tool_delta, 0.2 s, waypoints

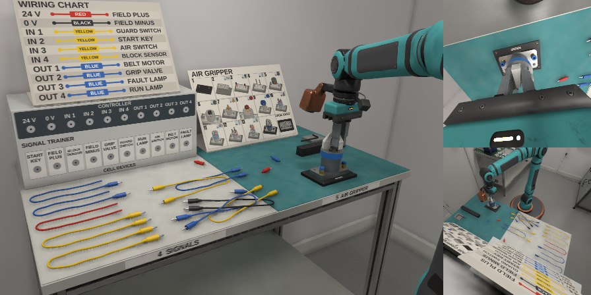R 351 367 1045, 0 100 0, -85 0 -52, 17. Base. Camera 485, 1 35 94, 100 -2 0

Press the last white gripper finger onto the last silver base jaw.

R499500504500500500491
